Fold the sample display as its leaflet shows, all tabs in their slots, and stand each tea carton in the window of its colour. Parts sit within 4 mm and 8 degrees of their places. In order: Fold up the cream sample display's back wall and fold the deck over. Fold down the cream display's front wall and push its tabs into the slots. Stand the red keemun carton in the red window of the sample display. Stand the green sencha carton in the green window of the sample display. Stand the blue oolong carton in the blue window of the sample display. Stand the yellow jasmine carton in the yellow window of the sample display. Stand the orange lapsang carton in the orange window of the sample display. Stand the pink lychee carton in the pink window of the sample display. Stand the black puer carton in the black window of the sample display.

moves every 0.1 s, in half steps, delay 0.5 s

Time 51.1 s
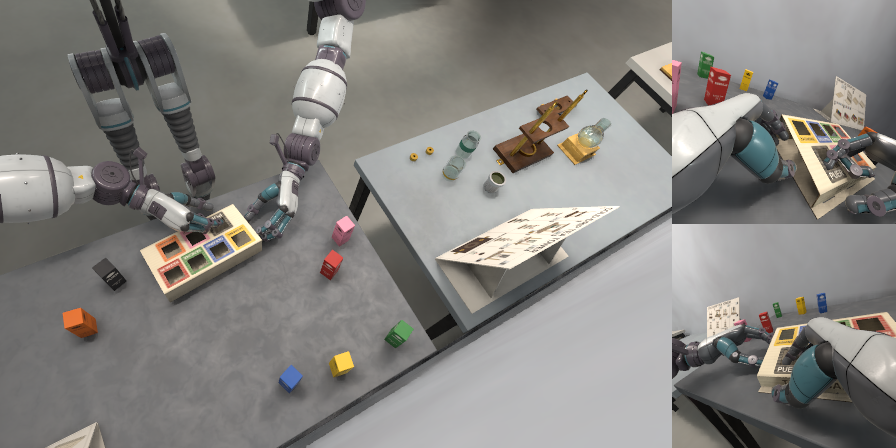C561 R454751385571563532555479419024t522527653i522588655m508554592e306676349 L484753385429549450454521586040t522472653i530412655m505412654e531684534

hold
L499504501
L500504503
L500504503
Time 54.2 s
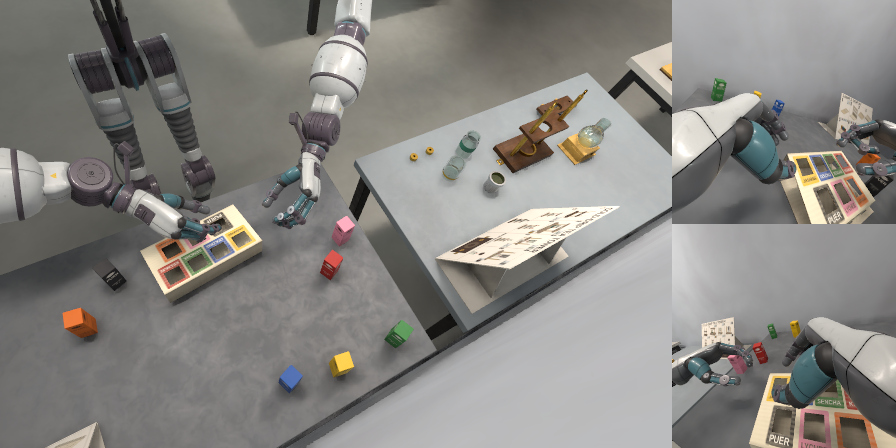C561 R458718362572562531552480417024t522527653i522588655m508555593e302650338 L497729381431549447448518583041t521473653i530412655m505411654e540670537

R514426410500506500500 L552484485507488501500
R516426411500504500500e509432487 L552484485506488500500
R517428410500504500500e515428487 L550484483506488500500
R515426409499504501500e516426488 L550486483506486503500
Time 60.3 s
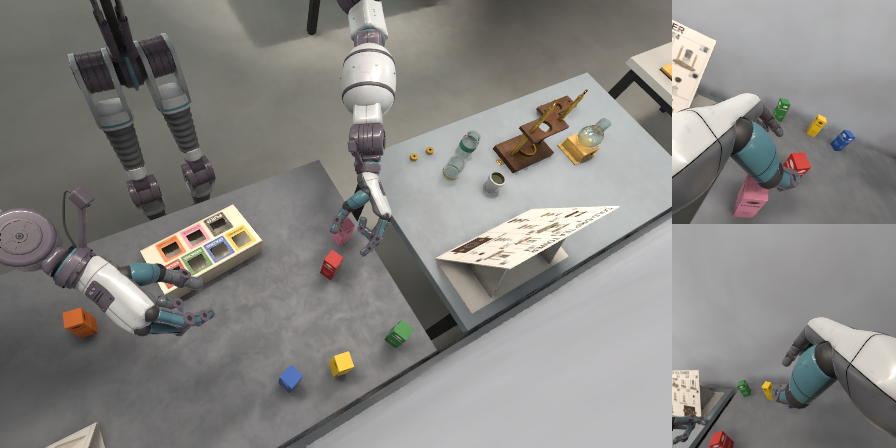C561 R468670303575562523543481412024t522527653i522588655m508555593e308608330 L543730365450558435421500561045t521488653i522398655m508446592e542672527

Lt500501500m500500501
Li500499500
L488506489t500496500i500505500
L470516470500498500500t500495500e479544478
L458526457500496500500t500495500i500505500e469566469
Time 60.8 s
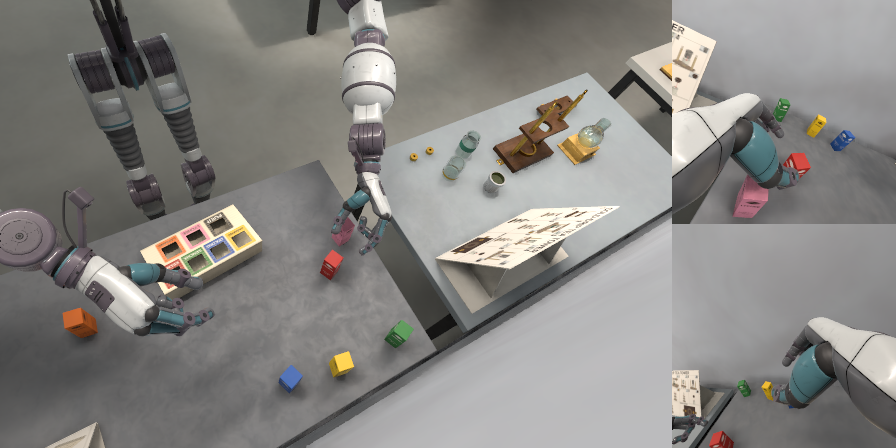C561 R468670303575562523543481412024t522527653i522588655m508555593e308608330 L543730365450558435421500561042t522485653i522400654m508445592e542671527

L460530455t500496500i500505500
L470532467t500496500i500505500
L484526482t500496500
L496518496t500499500i500502500
L499510501t500495499i501506499m500500498
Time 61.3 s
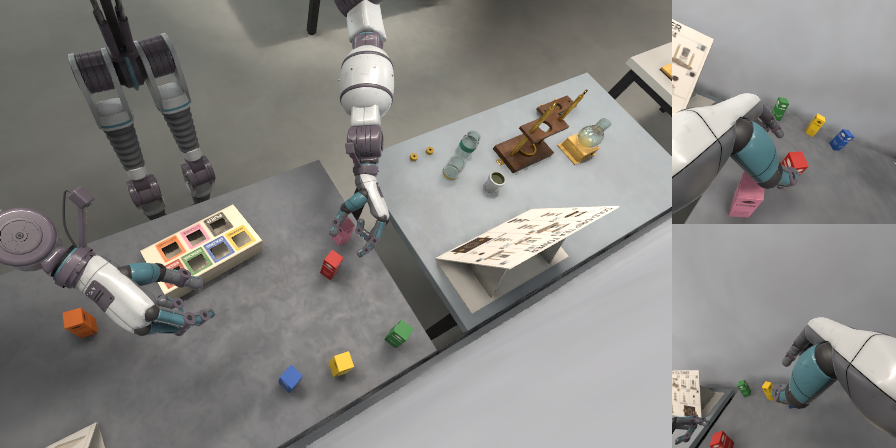C561 R468670303575562523543481412024t522527653i522588655m508555593e308608330 L539732362451558435420500560038t522483653i521402655m508446593e539678524

Lt500499500i500501500m500500501
Li500499500m500500501
Lm500500501
Lt500499500i500502500
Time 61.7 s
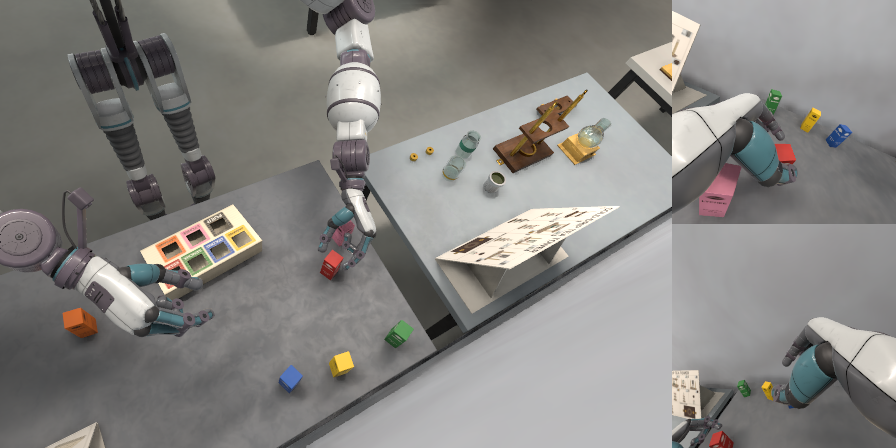C561 R468670302575562523543481412024t522527653i522588655m508555593e308608330 L534737356452558434420500559032t522478653i522407655m508446593e536685520

L500502500t500495500i500506500
Lt500492500i501509500
Lt500490500i501510500
Lt500489500i501505500
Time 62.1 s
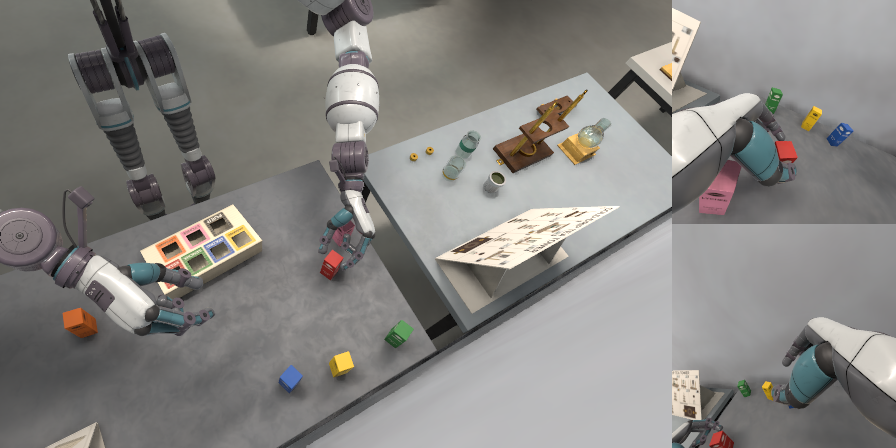C561 R468670303575562523543481412024t522527653i522588655m508555593e308608330 L534738356452558434419500559029t521477653i522408655m508446593e535686520

Lt500501500i500501500
L500498500t500499499i500505499m500500498
L500488500t500495498i501509498m500501496
L494476497t500492498i501509498
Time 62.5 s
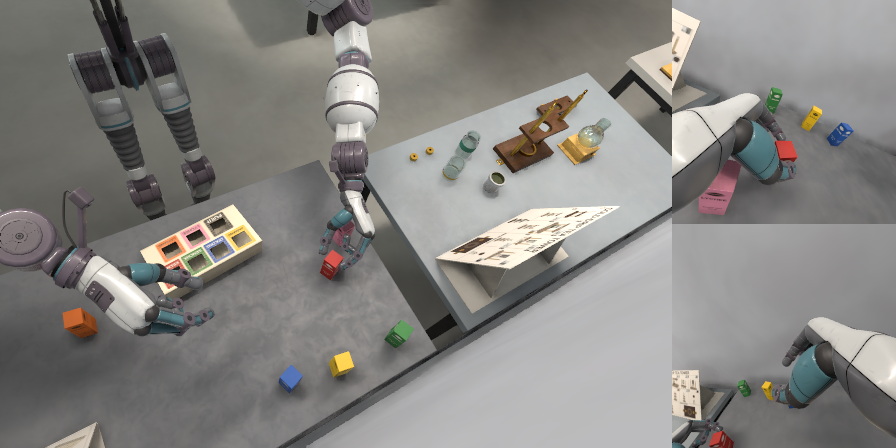C561 R468670303575562523543481412024t522527653i522588655m508555593e308608330 L534739356452558434419500559022t522472653i522413655m509446593e535686520

L466454490501502499500t501489498i502510498m500500496
L433440482504506496500t501490498m500500496
L405438476504508493500i501509498m500500496
L397448474504510493500m500500496e494516473
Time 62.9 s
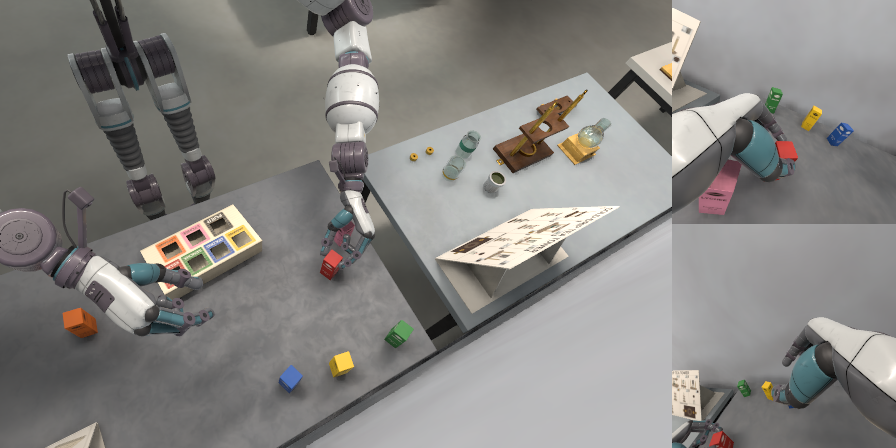C561 R468670303575562523543481412024t522527653i522588655m508555593e308608330 L534739356452558434419500559018t521470653i523416655m509446592e535686520

L391458474505512494500
L392458473505512494500m500500496
L390464476505512494500
L386470477507512495500m500499497
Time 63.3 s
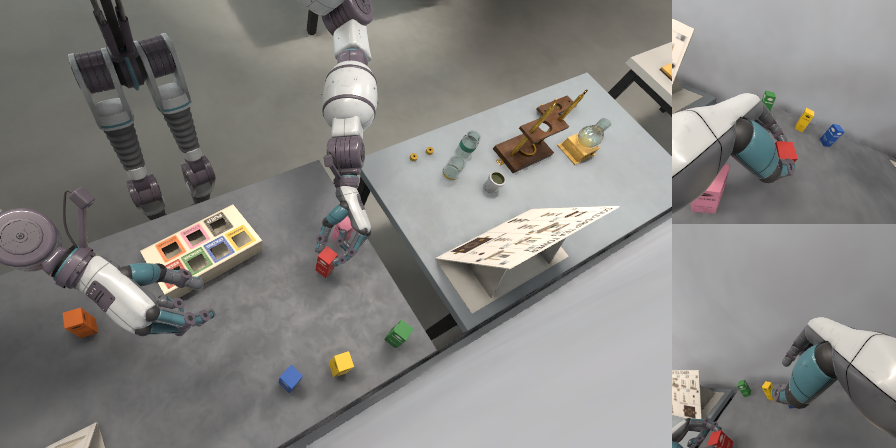C561 R468670303575562523543481412024t522527653i522588655m508555593e308608330 L526729354451560436421501561016t521469653i523418655m509446586e535687519

L384472476507512495500e482528443
L385474474505512494500e480528439
L386480477504510496500m500499499e474532436
L384486479506510497500e468536434
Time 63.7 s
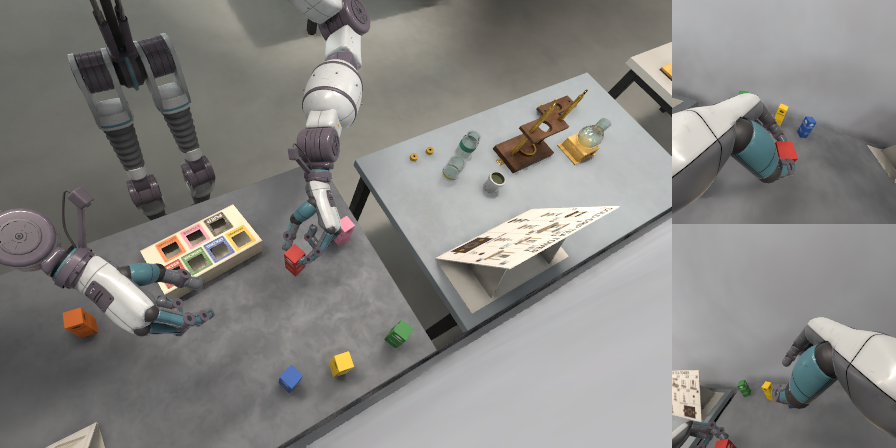C561 R468670303575562523543481412024t522527653i522588655m508555593e308608330 L507721350450563441425502566016t521469653i523418655m509446583e533690513

L384486479506510497500e463536431
L384488479504512496500e460534428
L382498482506512497500e454536431
L383508483506510497500e450536433
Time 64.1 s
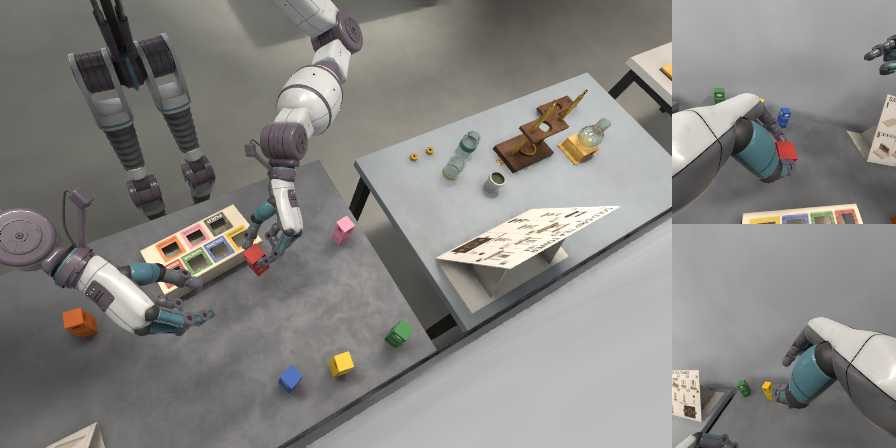C561 R468670303575562523543480412024t522527653i522588655m508555593e308608330 L481715345448568448431503572017t521469653i523418655m509445580e527698499

L392522483506510497500e446534443
L407538486506508497500e450530457
L442534493504506498500e466522478
L477514498e487508491
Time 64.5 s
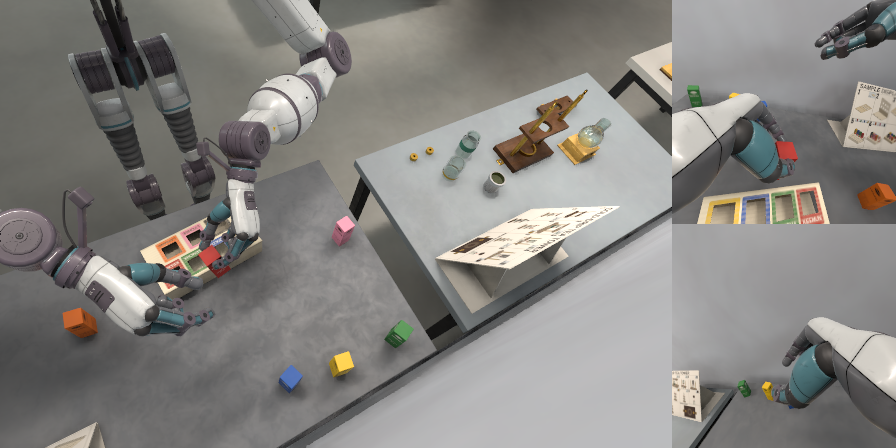C561 R468670303575562523543480412024t522527653i522588655m508555593e308608330 L461713342447570453435502576017t521469653i523418655m509444579e522704489

L500500500
hold
hold
L500510503500498500500
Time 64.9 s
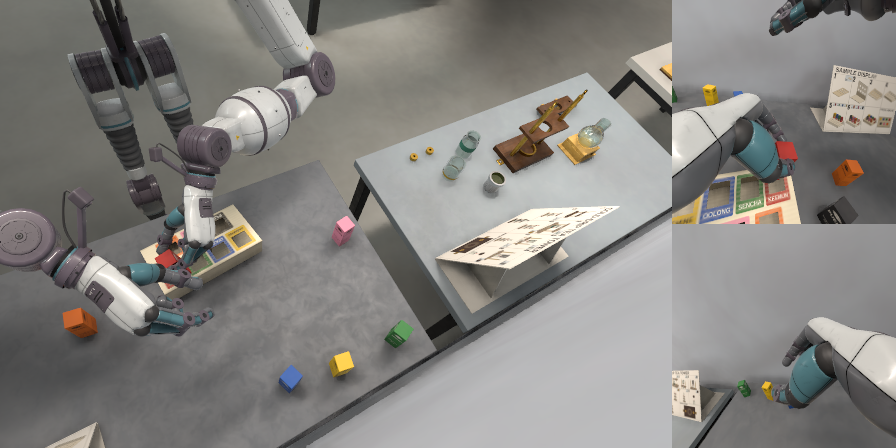C561 R468670303575562523543481412024t522527653i522588655m508555593e308608330 L437718339445574460441500581017t521469653i523418655m509444579e509712477

L502518504501496501500
L501524499t502490499
L502520491499498501500
L510524498492500509500
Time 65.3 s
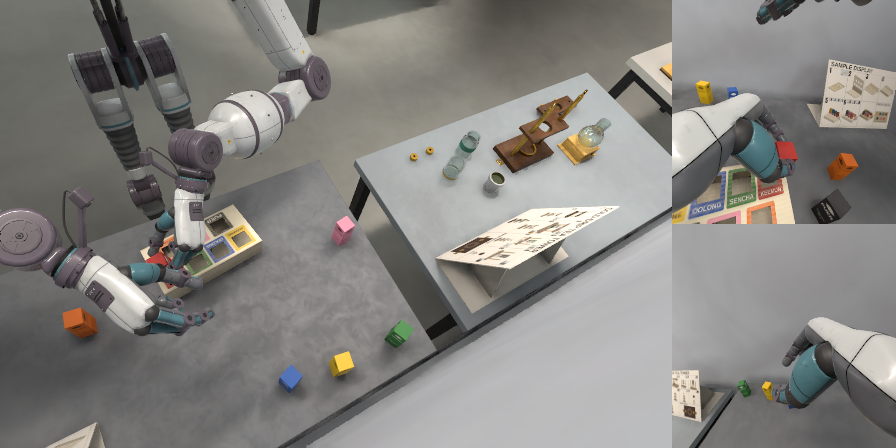C561 R468670303575562523543481412024t522527653i522588655m508555593e308608330 L436719339445574461441500581017t521469653i523418655m509444579e509712477

L518530510487500518500e504504558
L524542519484500523500e504506576
L521550522483500522500e494508575
L512556516488500516500e487512556
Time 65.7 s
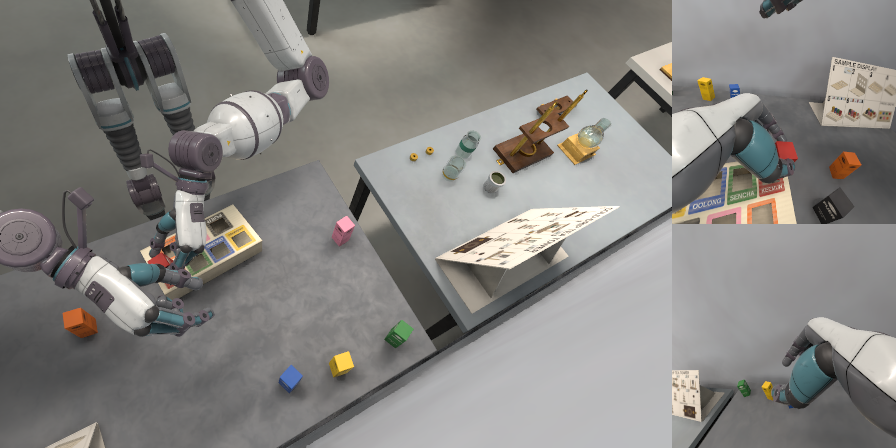C561 R468670303575562523543481412024t522527653i522588655m508555593e308608330 L436722339445574460440499580017t521469653i523418655m509444579e508713478

L505548507e486510530
L500536500e488508511
L500526497e490506505
L500516500500498500500e494504503
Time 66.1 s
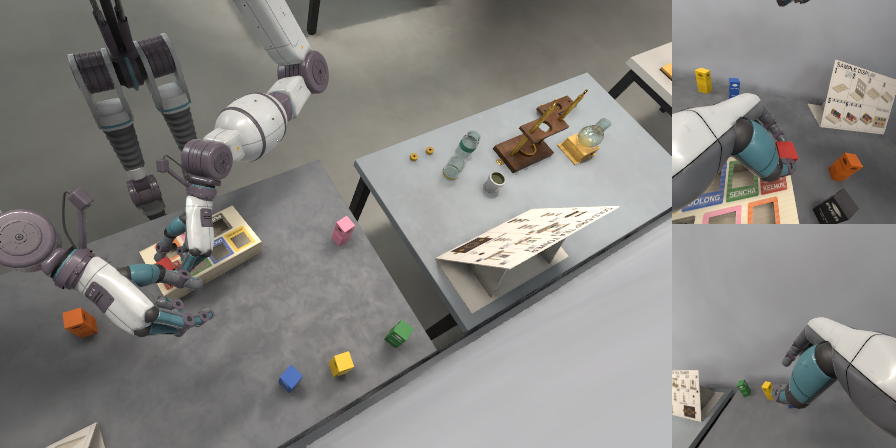C561 R468670303575562523543481412024t522527653i522588655m508555593e308608330 L439727340439565455440499580017t522469654i523418655m509444579e508714487

Le496502502
hold
hold
hold
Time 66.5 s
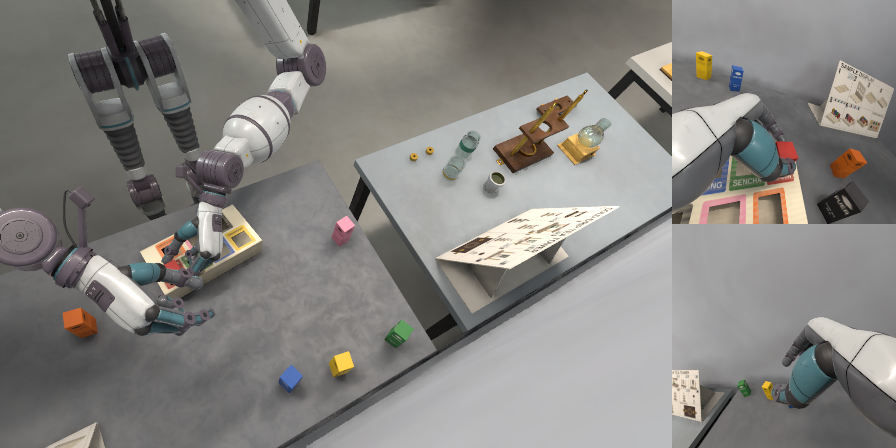C561 R468670303575562523543480412024t522527653i522588655m508555593e308608330 L440736342434558452440499580017t522469654i523418655m509444579e506716494

Lt500495499i501505499
L500504500t499500500i500500501
Lt500501500i500499500
Lt500501500
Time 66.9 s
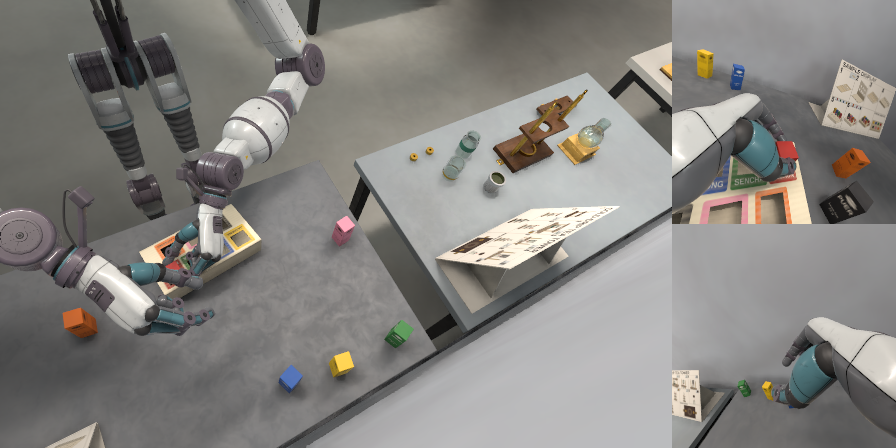C561 R468670303575562523543480412024t522527653i522588655m508555593e308608330 L440738342435558451440499580017t523469654i523418655m509444579e505716495

Lt500501500i500500499
L499498499t500501500i500499500
L499496501t500505500i499495500m500500501
L499492501t500507500i499492500m500501506
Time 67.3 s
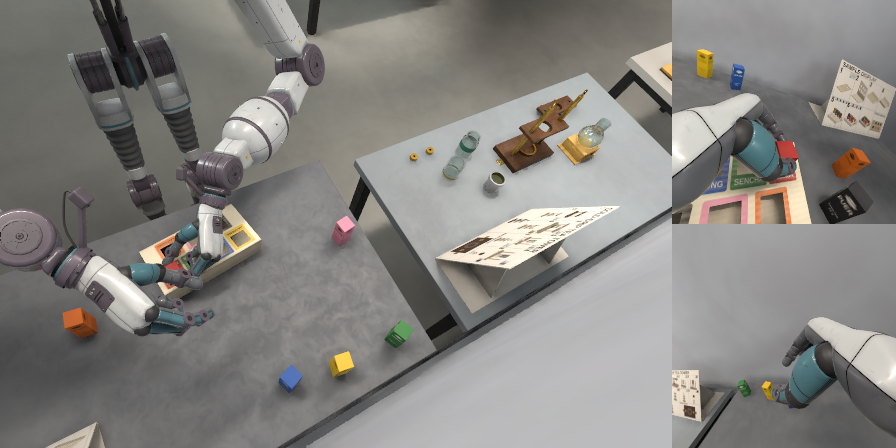C561 R468670303575562523543481412024t522527653i522588655m508555593e308608330 L440738342435558451440499580018t523469654i523416655m509444579e505716495

L499484504t499509499i499490499m500500507
L497470503t499509500i499490500m500500507
L497452503t499509500i499490500m500500507
L500436500m500501506
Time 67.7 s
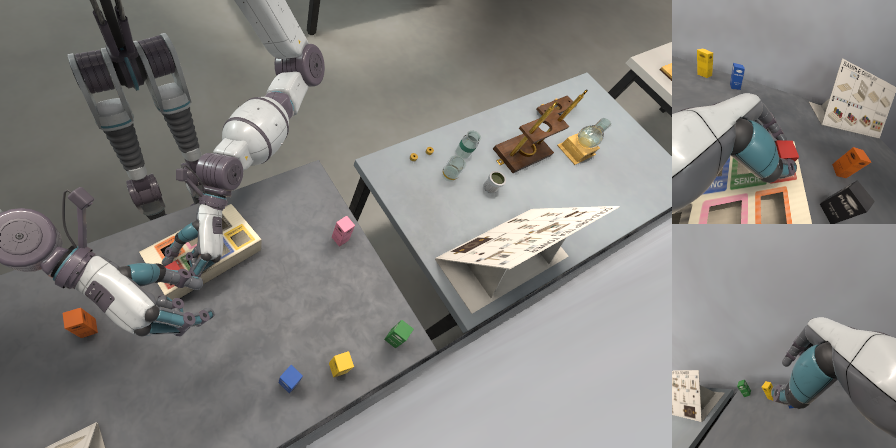C561 R468670303575562523543481412024t522527653i522588655m508555593e308608330 L440738342435558451440499580021t523471654i523415655m509444579e505716495

L521426495506494503500i500497500e523484478
L546424488510484504500m500500502e527482470
L570434482517476505500e520486466
L581452482520470505500e510492466
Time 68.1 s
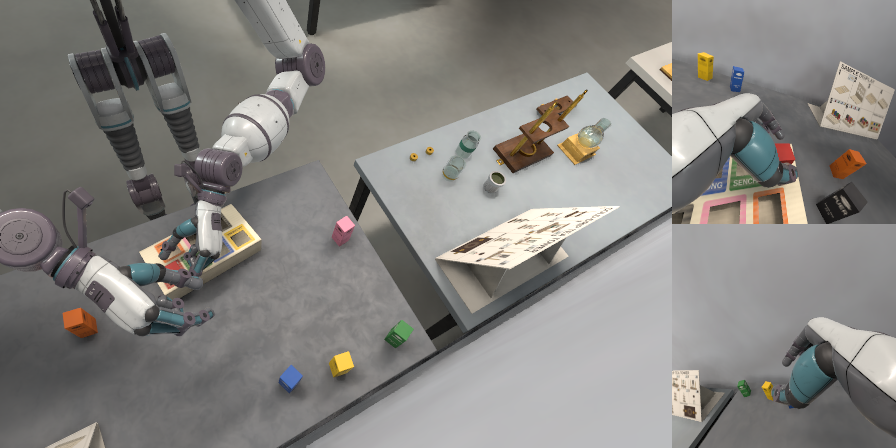C561 R468670303575562523543481412024t522527653i522588655m508555593e308608330 L440732342435558451439499580039t521483654i521401655m509445588e506716494

L588464480520466505500e504494463
L592472479520462502500e502494459
L595478478518462498500e499494456
L598482478518460495500e501494455
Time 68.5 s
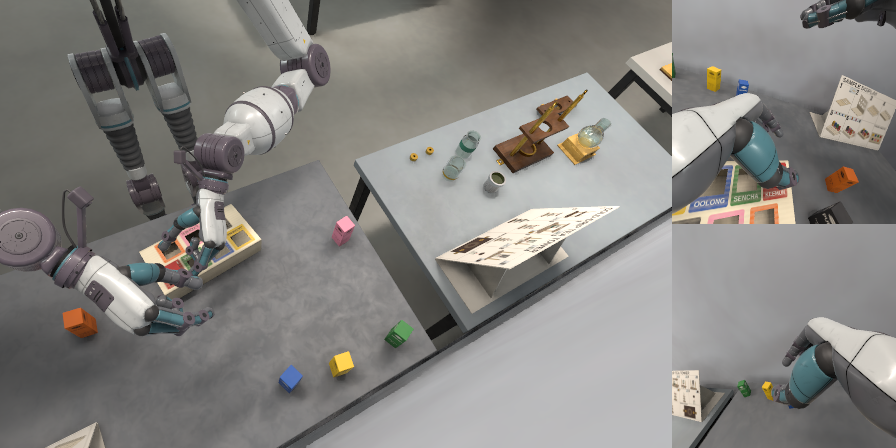C561 R468670303575562523543480412024t522527653i522588655m508555593e308608330 L446719341437559449434494575044t521486654i521398655m509446592e509713491

L600490480517460494500
L600494480514460494500
L601498481511460491500
L598500481509460490500e498492458
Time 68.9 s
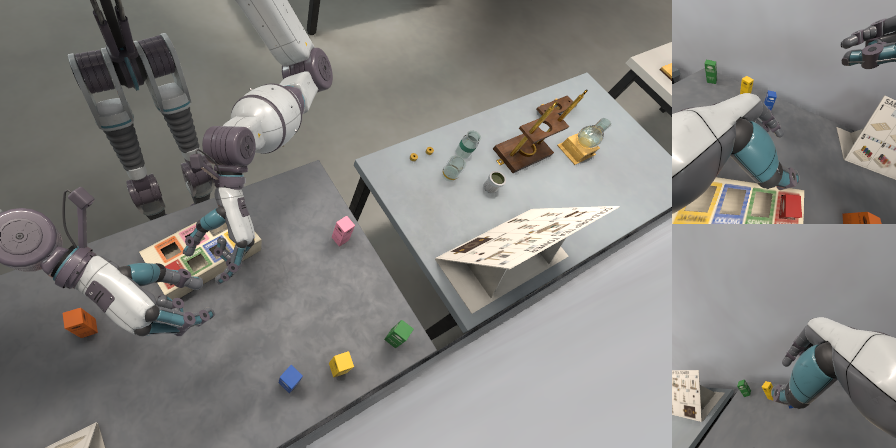C561 R468670303575562523543480412024t522527653i522588655m508555593e308608330 L466712336450566444417483553044t521486654i521398655m509445593e511711482

L598504481506458487500e499492459
L600508482505458486500e497492462
L596512484503460484500e491496465
L593512484502460486500e490496464
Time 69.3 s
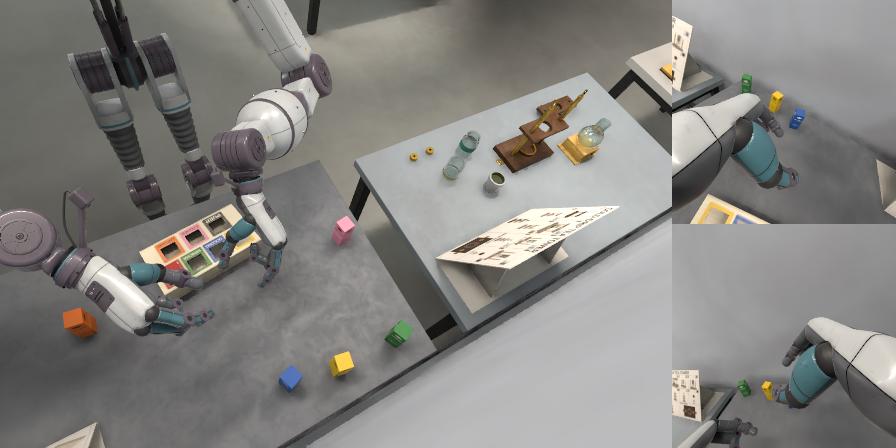C561 R468670303575562523543481412024t522527653i522588655m508555593e308608330 L484711332465572440407481531044t521486654i521398655m509445593e511711476

L591518486499460486500e488498465
L591520486495458485500e487498467
L587524487494460483500e486498468
L584524487494460483500e483498465
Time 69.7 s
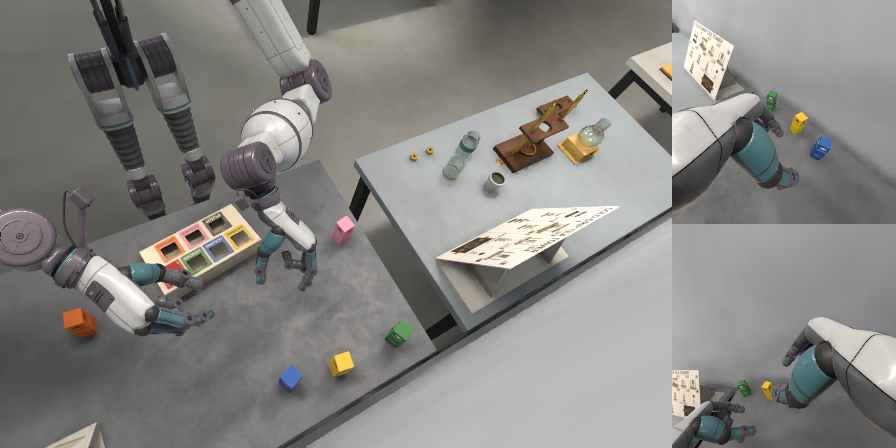C561 R468670303575562523543480412024t522527653i522588655m508555593e308608330 L507712328491577436401489501044t521486654i521398655m509445593e510709467

L582528488492460485500e481500464
L579528488488460486500e480500460
L577532489487462485500e478498461
L575532489485462487500e477496457
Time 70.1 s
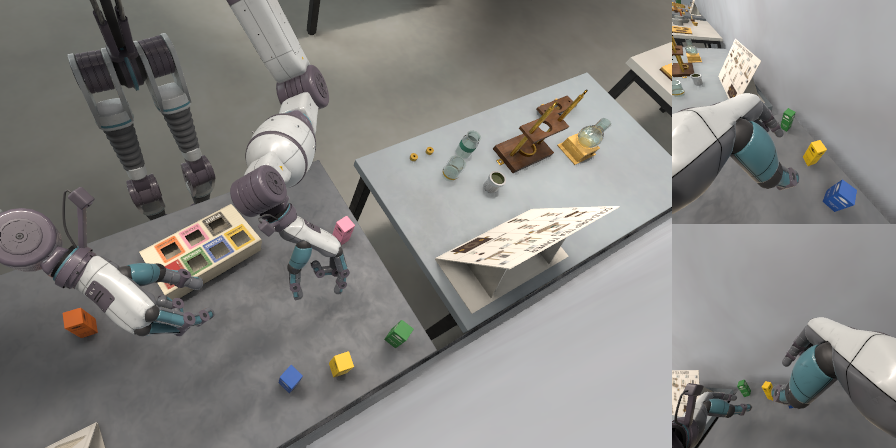C561 R468670303575562523543481412024t522527653i522588655m508555593e308608330 L524715326512576436403497477044t521486654i521398655m509445593e508709463

L572534489485462487500e476492452
L569538490484462488500e475490447
L567538485481464488500e475486442
L561534483481466488500e474482436
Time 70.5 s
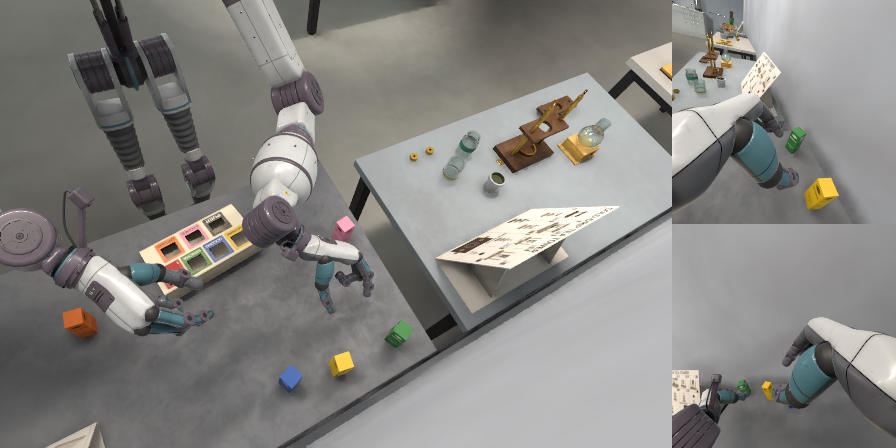C561 R468670303575562523543481412024t522527653i522588655m508555593e308608330 L541720324536569438412503453044t521486654i521398655m509445593e505708456

L538526488488478492500e481486456
L514512496496490496500
hold
hold
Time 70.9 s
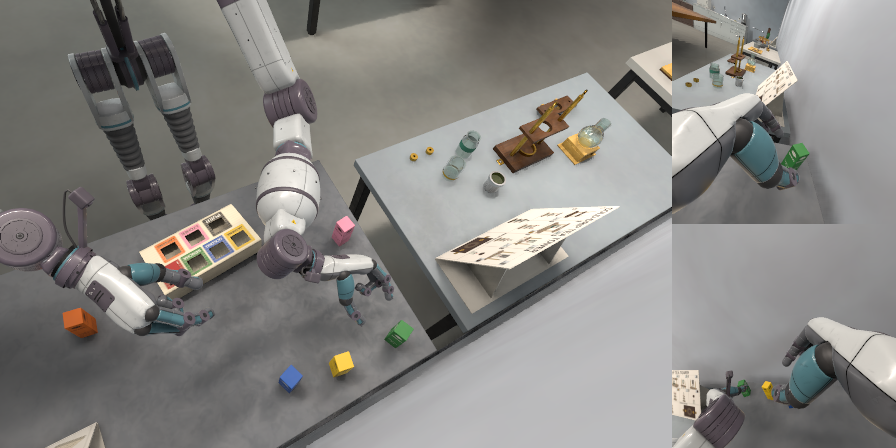C561 R468670303575562523543481412024t522527653i522588655m508555593e308608330 L556726322556559443427503432044t521486654i521398655m509445593e501707447

hold
hold
L501502499
L501502499
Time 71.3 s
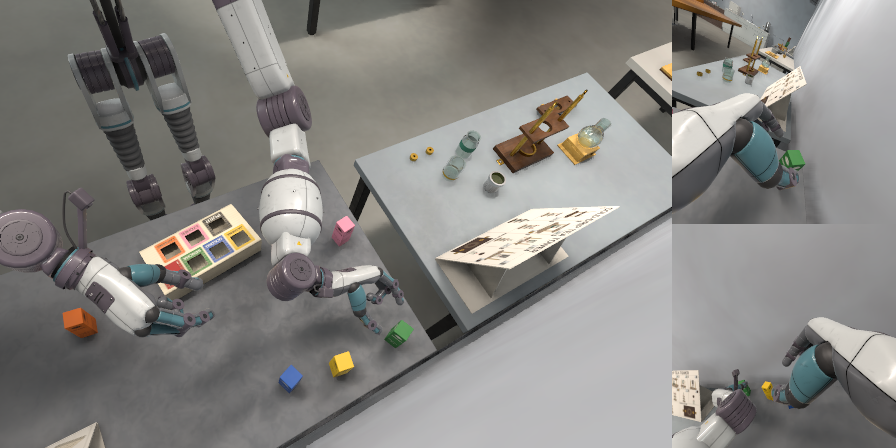C561 R468670302575562523543481412024t522527653i522588655m508555593e308608330 L563730319566553446437501423044t521486654i521398655m509445593e497705438

hold
hold
L522512485500498500500t500499500i500501500
L542524471500496500500t500495500i500505500
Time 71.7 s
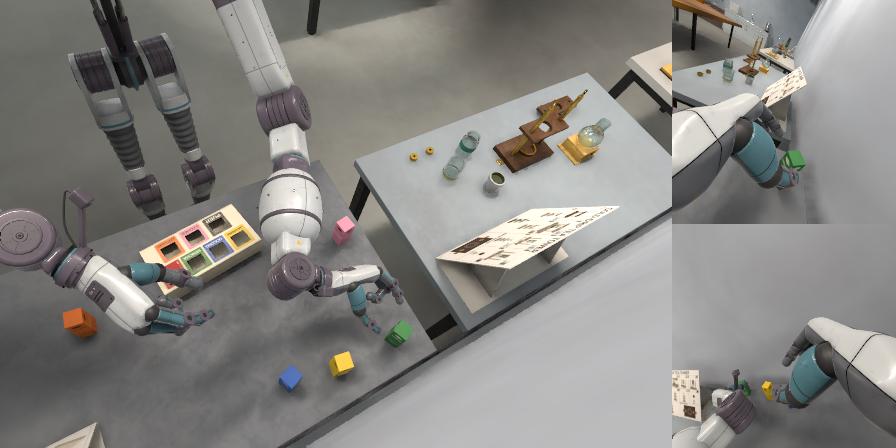C561 R468670303575562523543481412024t522527653i522588655m508555593e308608330 L563730320566553447437501423044t521486654i521398655m509445593e497705438

L549532466500494500500t500492500
L540534474t500496500i500505500
L525530485t500496500i501505500
L512522492499500501500t500501500i500501500
Lt500496499i500504499m500500499
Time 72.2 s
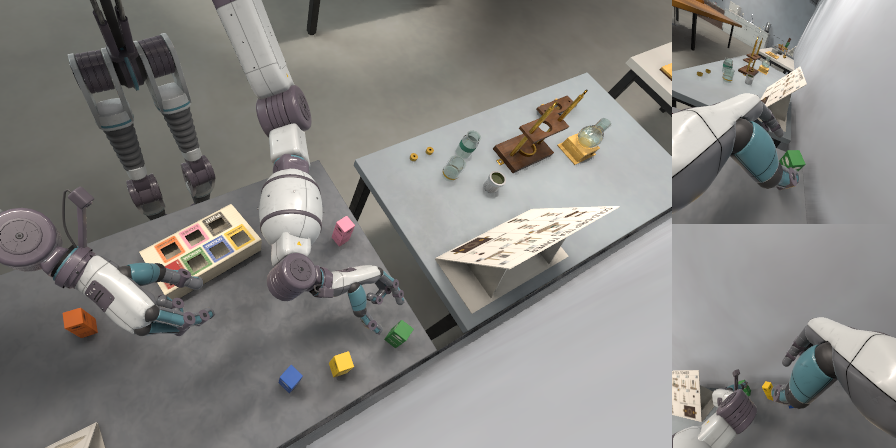C561 R468670303575562523543480412024t522527653i522588655m508555593e308608330 L566732318567552447438501422043t521486654i521399655m509445593e497702434

Lt500499500i500502500m500500501
L500500500i500501500m500500501
Lt500497500i500504500m500500499
Lt500499500i500501500m499500500
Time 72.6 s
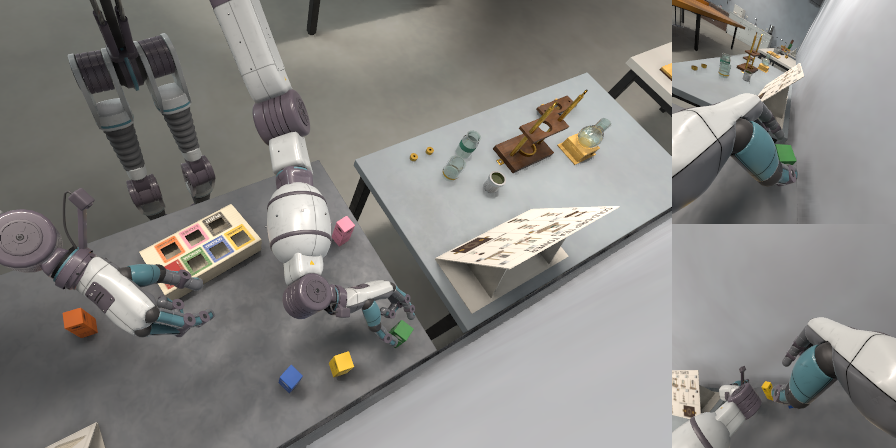C561 R468670302575562523543481412024t522527653i522588655m508555593e308608330 L573737313568552449439501421035t521480654i521404655m509445593e496698428

Lt500496500i500503500m499500500
L500502500t500493500i501505500m500500501
Lt500490500i501509500
Lt500489500i501511500
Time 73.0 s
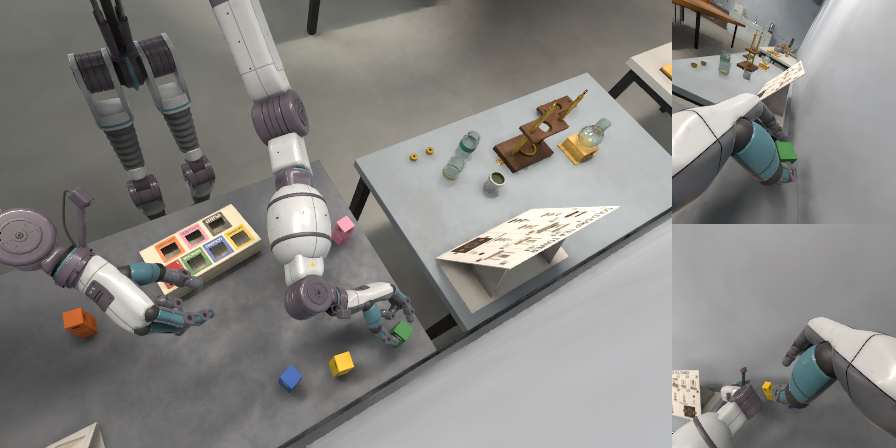C561 R468670303575562523543480412024t522527653i522588655m508555593e308608330 L573739313568553449439500421032t521479653i522407655m509446593e495698427

L500500500t500499500i500501500
Lt500497499i500503499m500500498
L500494500t501493498i501507498m500501496
L500482500t501491498i501508498
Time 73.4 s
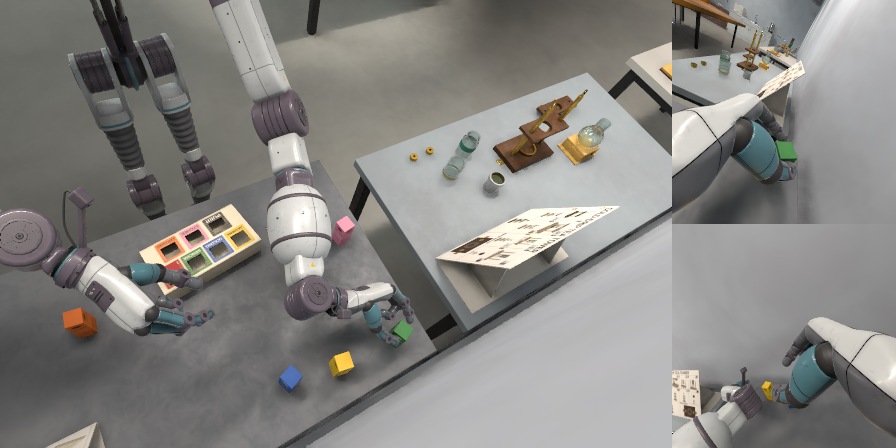C561 R468670303575562523543481412024t522527653i522588655m508555593e308608330 L573739313568553449439500421023t521472654i522412655m508446593e495698427

L485466505500504500500t501490498i502510498m500500496
L457452512503512500500m500500496e517526550
L432450519503524500500i501509498m500500496e522540577
L422456524504532498500m500500496e523544591
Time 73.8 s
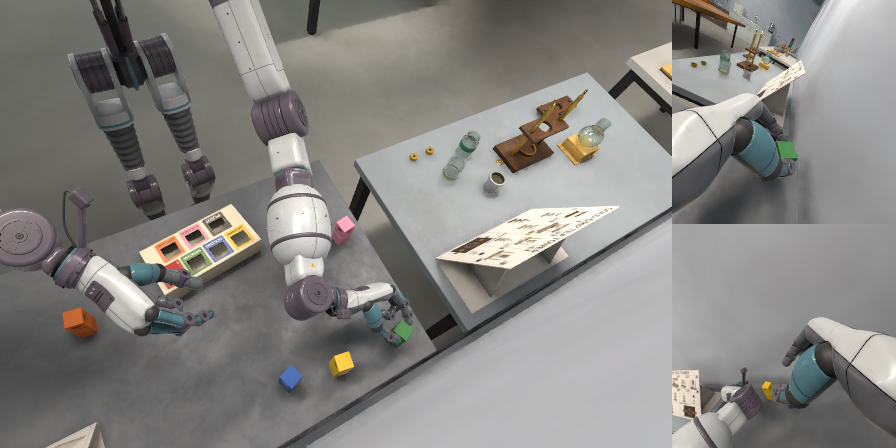C561 R468670303575562523543481412024t522527653i522588655m508555593e308608330 L573739313568553449439500421018t521469654i523415655m509446593e495698427

L416468527504538498500e522542595
L415476525504540498500m500500496e523536594
L415478525506540500500e524526589
L413480524506540500500m500499497e525520582
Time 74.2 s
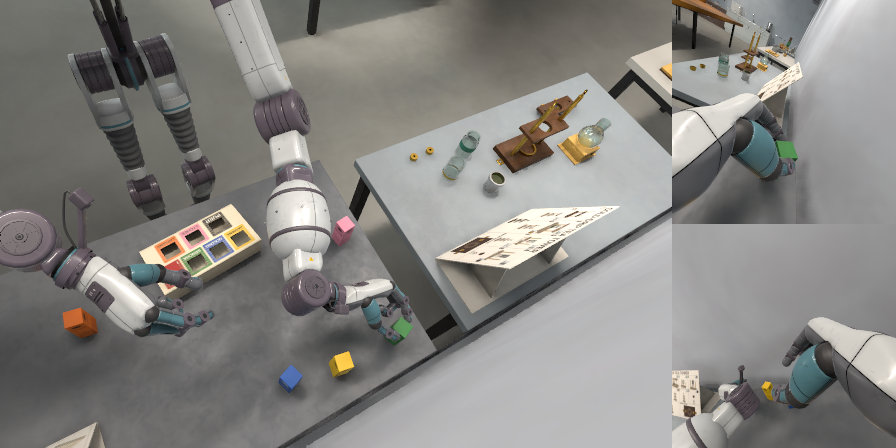C561 R468670302575562523543481412024t522527653i522588655m508555593e308608330 L567732314565554446435501424016t521468653i523416655m509446586e498702436

L412480526506542500500e525512579
L412484526506542500500e526508575
R500498500 L415482525504540498500m500499499e528502571
L412486526506540500500e529498567
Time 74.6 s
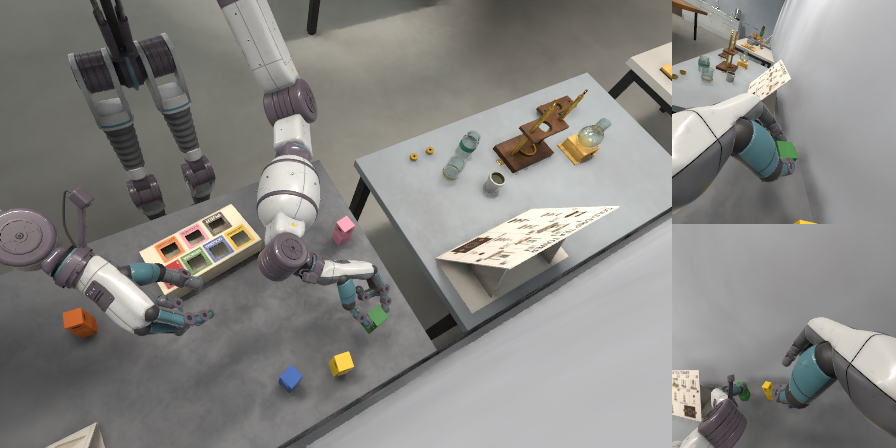C561 R468670303575562523543481412024t522527653i522588655m508555593e308608330 L553726319552555434420503440016t521468653i523416654m509446583e501708450

L412488526506542500500e530494562
L413482524506542500500e531490558
L412488526506542500500e531486552
L411488527504540501500e532484548
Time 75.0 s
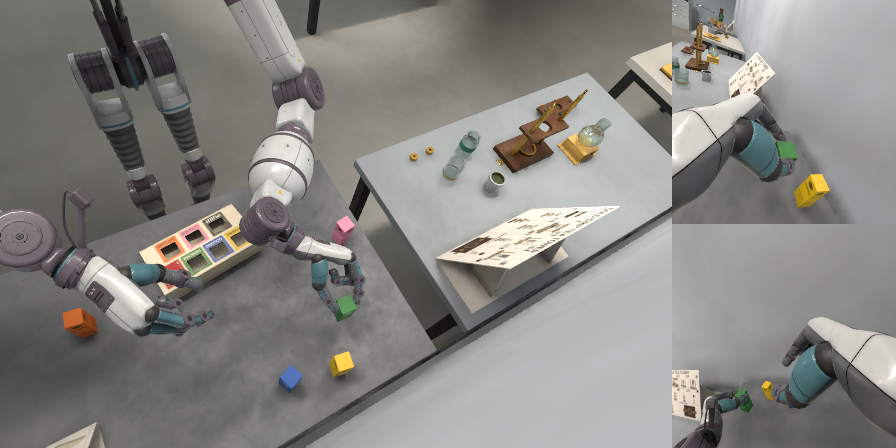C561 R468670303575562523543480412024t522527653i522588655m508555593e308608330 L535722323533557425407505463016t521468653i523416654m509445580e506711465

L412488526506542503500
L412490526507542501500
L411488524506542500500
L409492526507540501500e531474525
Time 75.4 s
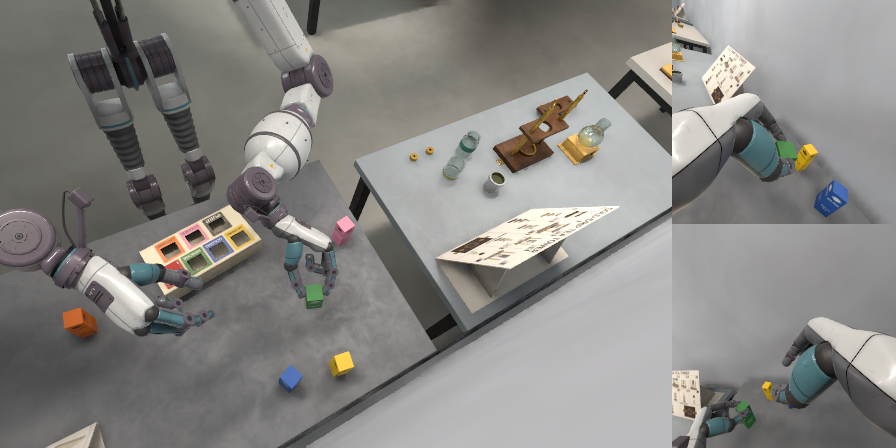C561 R468670303575562523543481412024t522527653i522588655m508555593e308608330 L515718329510561421400507493017t521468653i523416654m509444579e513710479

L409492526506540503500e535470521
L411492524506542503500
L409498526506542503500
L411496524507542501500
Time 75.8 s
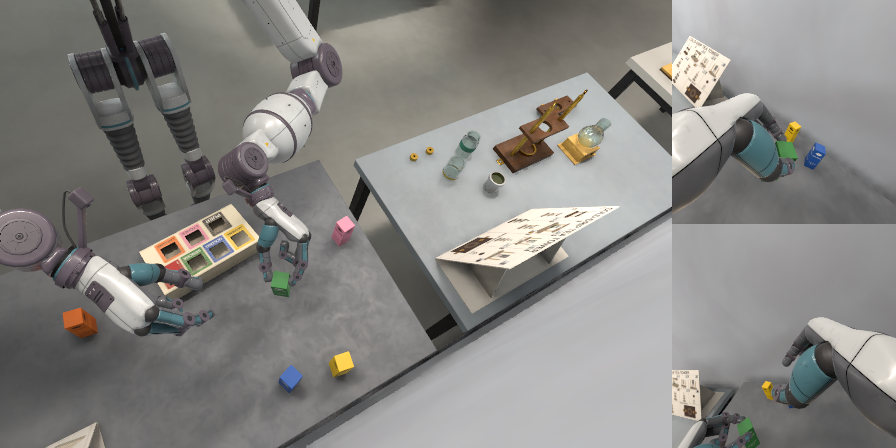C561 R468670303575562523543481412024t522527653i522588655m508555593e308608330 L499716334491563423402507517017t521468653i523416654m509444579e518707485

L408498524507542501500e528472499
L409502523507542501500e528472493
L413514524506542503500e525474493
L419530521506540503500e521478492
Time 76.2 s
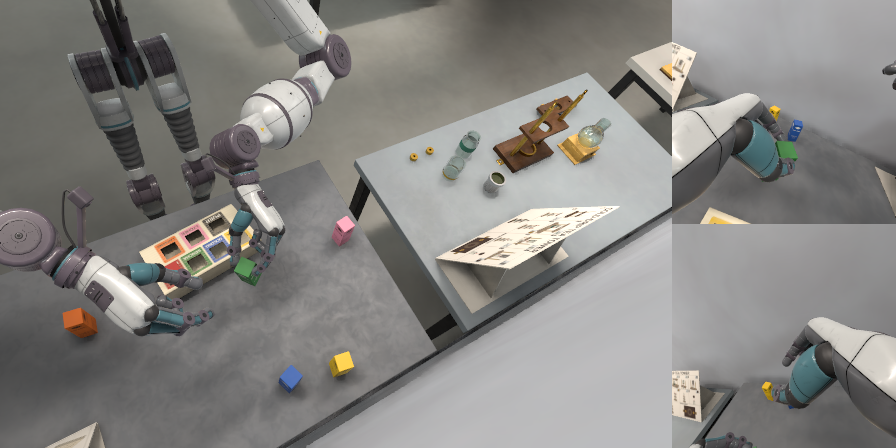C561 R468670303575562523543481412024t522527653i522588655m508555593e308608330 L477714340469567432411505546017t521468653i523416654m509444579e524701490

L441532517506532503500e517482494
L471518509503518503500e510488495
hold
L500500500500502500500
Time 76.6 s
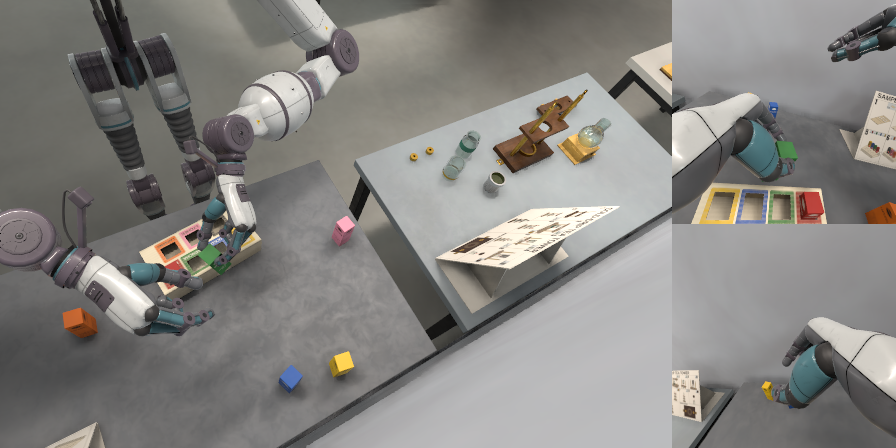C561 R468670303575562523543481412024t522527653i522588655m508555593e308608330 L459714346452569446427503569017t521468653i523416654m509444579e528697488

hold
L499502499
L500510497501498501500
L498516496501496501500
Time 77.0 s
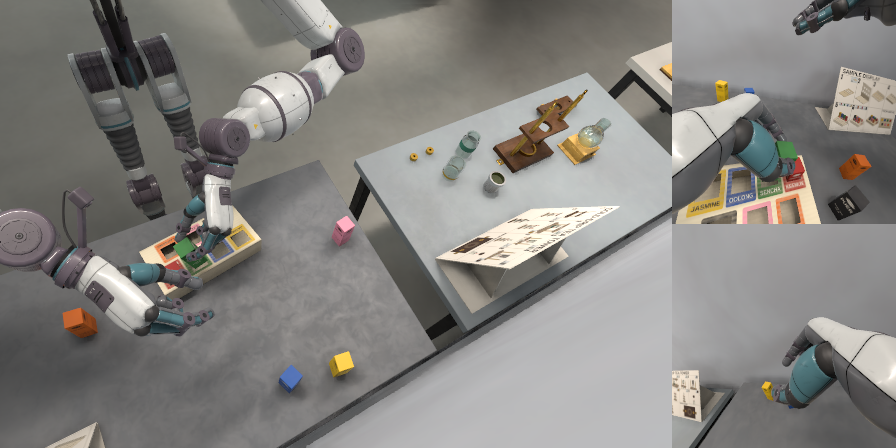C561 R468670303575562523543481412024t522527653i522588655m508555593e308608330 L448719349443570457440500580017t521468653i523416654m509444579e530695488

L498520490
L499520489499498501500
L510524498493500510500
L519530512487500518500
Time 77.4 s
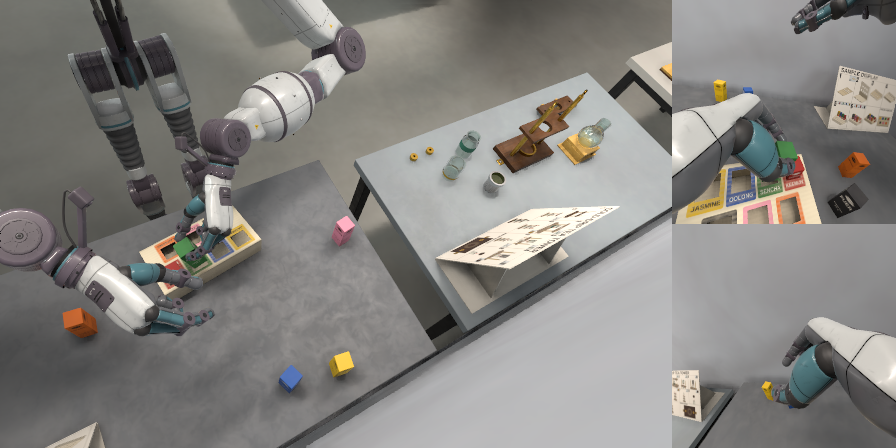C561 R468670303575562523543481412024t522527653i522588655m508555593e308608330 L448719349443570458441500581017t521468653i523416654m509444579e530695487

L522542520481500524500
L519552520481500524500e479520570
L511554515488500516500e478520548
L506548505e480518525
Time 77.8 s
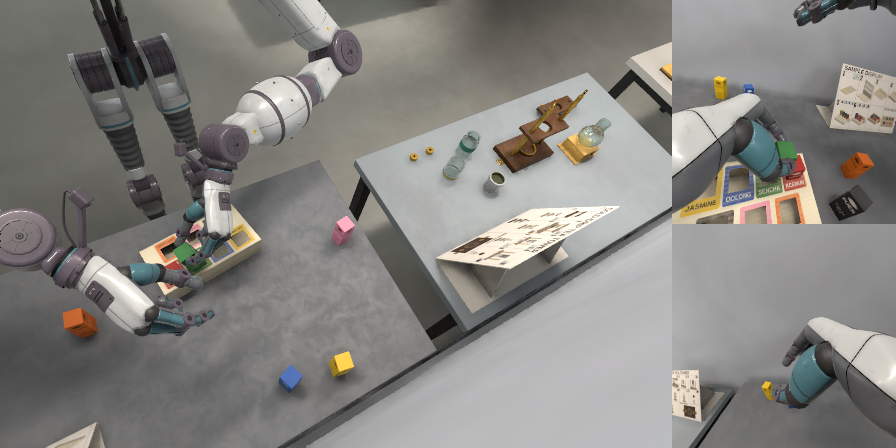C561 R468670303575562523543481412024t522527653i522588655m508555593e308608330 L448723347443570457439499580017t521468653i523416654m509444579e528697487

L500536500e482516511
L499528499e487510505
L500514500e493506502
Le497502500
